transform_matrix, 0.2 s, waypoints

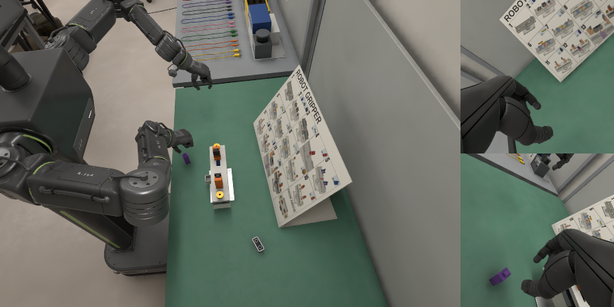R 377 46 127, 0 -1 -100, 73 68 -1, 18, tips 13 18 105, 13 61 106, 6 36 62, -8 34 56, -18 33 50. L 466 277 201, 0 -1 -100, -100 -1 0, 18, tips 13 -18 105, 13 -61 106, 5 -37 62, -8 -34 55, -18 -33 50. Base. Camera 561 -533 912, -2 56 -83, 100 -7 -7
right matrix: -0.680 0.734 0.000 0.377 0.734 0.680 -0.009 0.046 -0.007 -0.006 -1.000 0.127; gripper: 0.018; thumb: 0.013 0.018 0.105; index: 0.013 0.061 0.106; middle: 0.006 0.036 0.062; ring: -0.008 0.034 0.056; little: -0.018 0.033 0.050
left matrix: 0.010 -1.000 0.001 0.466 -1.000 -0.010 -0.006 0.277 0.006 -0.001 -1.000 0.201; gripper: 0.018; thumb: 0.013 -0.018 0.105; index: 0.013 -0.061 0.106; middle: 0.005 -0.037 0.062; ring: -0.008 -0.034 0.055; little: -0.018 -0.033 0.050
base: 0.000 0.000 0.000

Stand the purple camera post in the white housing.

right matrix: -0.707 0.708 -0.002 0.371 0.708 0.707 0.000 0.051 0.002 -0.002 -1.000 0.094; gripper: 0.020; middle: 0.006 0.037 0.061
left matrix: 0.014 -1.000 -0.004 0.466 -1.000 -0.014 -0.001 0.277 0.001 0.004 -1.000 0.201
base: -0.001 0.000 0.000
